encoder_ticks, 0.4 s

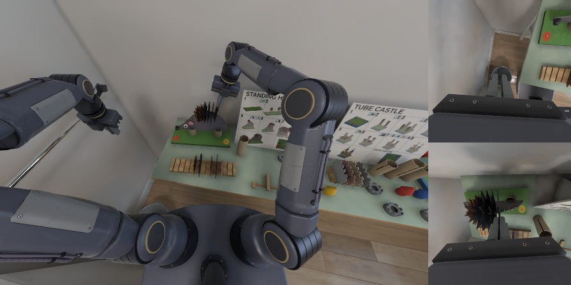R joints -21 44 -1 58 -5 78 26, 574 -23 245, 3 26 -97, -8 -96 -26, 2. L joints -1 4 -16 98 -25 63 -14, 416 400 240, 16 12 -98, -8 -99 -14, 7. Torso joints 479. Base. Head 0 54. Camera 46 1 682, 58 0 -82, 0 -100 0
1805,2552,2035,2704,1994,2940,2345,2,2036,2093,1862,3161,1766,2770,1890,7,479,0,0,2048,2047,2668

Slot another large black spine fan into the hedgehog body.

1805,2554,2035,2708,1994,2932,2346,0,2036,2093,1862,3161,1766,2770,1890,9,479,0,0,2048,2046,2667
